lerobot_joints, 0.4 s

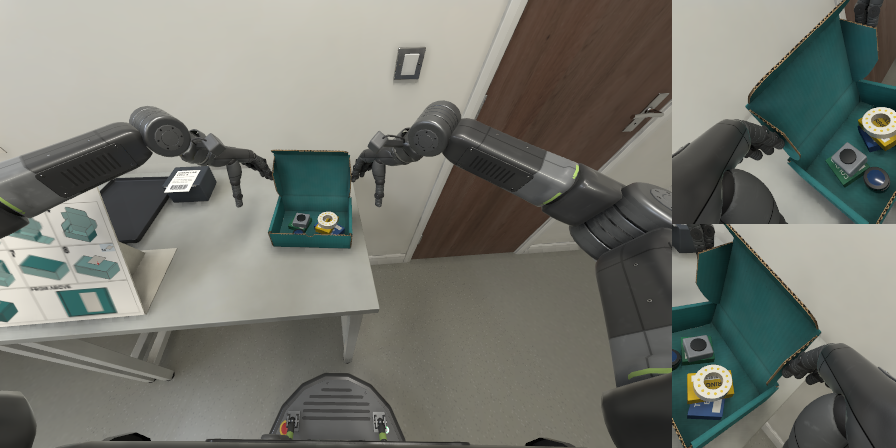R joints 87 37 -77 95 75 -63 34, 545 -70 1018, -7 16 -98, 88 47 2, 96, tips 16 -12 123, 20 97 126, 4 106 126, -13 107 122, -28 104 102. L joints 95 56 -89 96 92 -53 16, 542 213 1017, -5 -17 -98, -89 45 -4, 96, tips 15 12 123, 21 -103 125, 4 -106 125, -12 -107 122, -28 -104 102. Torso joints 296. Base. Camera 92 1 1385, 67 1 -75, 1 -100 0
{"right_j1.pos": 86.7, "right_j2.pos": 37.0, "right_j3.pos": -76.7, "right_j4.pos": 95.1, "right_j5.pos": 75.1, "right_j6.pos": -62.7, "right_j7.pos": 34.2, "right_grip.pos": 100, "right_thumb_x.pos": 15.6, "right_thumb_y.pos": -12.4, "right_thumb_z.pos": 122.9, "right_index_x.pos": 20.2, "right_index_y.pos": 97.1, "right_index_z.pos": 126.2, "right_middle_x.pos": 4.1, "right_middle_y.pos": 106.1, "right_middle_z.pos": 125.5, "right_ring_x.pos": -13.0, "right_ring_y.pos": 106.6, "right_ring_z.pos": 122.1, "right_little_x.pos": -28.4, "right_little_y.pos": 104.1, "right_little_z.pos": 102.4, "left_j1.pos": 95.5, "left_j2.pos": 56.3, "left_j3.pos": -89.5, "left_j4.pos": 96.0, "left_j5.pos": 92.1, "left_j6.pos": -52.9, "left_j7.pos": 16.0, "left_grip.pos": 100, "left_thumb_x.pos": 14.7, "left_thumb_y.pos": 12.4, "left_thumb_z.pos": 122.9, "left_index_x.pos": 21.1, "left_index_y.pos": -103.0, "left_index_z.pos": 124.7, "left_middle_x.pos": 4.1, "left_middle_y.pos": -106.0, "left_middle_z.pos": 125.2, "left_ring_x.pos": -12.2, "left_ring_y.pos": -106.6, "left_ring_z.pos": 121.6, "left_little_x.pos": -28.3, "left_little_y.pos": -104.3, "left_little_z.pos": 102.3, "t1.pos": 296.1, "forward.pos": 0.0, "left.pos": 0.0, "turn_left.pos": 0.0}

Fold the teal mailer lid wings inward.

{"right_j1.pos": 87.5, "right_j2.pos": 37.7, "right_j3.pos": -78.3, "right_j4.pos": 96.9, "right_j5.pos": 75.3, "right_j6.pos": -61.6, "right_j7.pos": 36.1, "right_grip.pos": 100, "right_thumb_x.pos": 15.5, "right_thumb_y.pos": -12.7, "right_thumb_z.pos": 123.5, "right_index_x.pos": 21.1, "right_index_y.pos": 96.0, "right_index_z.pos": 126.7, "right_middle_x.pos": 4.2, "right_middle_y.pos": 106.3, "right_middle_z.pos": 125.5, "right_ring_x.pos": -13.0, "right_ring_y.pos": 106.7, "right_ring_z.pos": 122.1, "right_little_x.pos": -28.5, "right_little_y.pos": 104.2, "right_little_z.pos": 102.4, "left_j1.pos": 95.5, "left_j2.pos": 57.5, "left_j3.pos": -89.4, "left_j4.pos": 98.0, "left_j5.pos": 91.6, "left_j6.pos": -52.8, "left_j7.pos": 16.9, "left_grip.pos": 100, "left_thumb_x.pos": 14.8, "left_thumb_y.pos": 12.0, "left_thumb_z.pos": 122.4, "left_index_x.pos": 22.1, "left_index_y.pos": -97.3, "left_index_z.pos": 126.3, "left_middle_x.pos": 4.1, "left_middle_y.pos": -106.2, "left_middle_z.pos": 125.2, "left_ring_x.pos": -12.2, "left_ring_y.pos": -106.6, "left_ring_z.pos": 121.6, "left_little_x.pos": -28.5, "left_little_y.pos": -104.6, "left_little_z.pos": 102.4, "t1.pos": 294.1, "forward.pos": 0.0, "left.pos": 0.0, "turn_left.pos": 0.0}
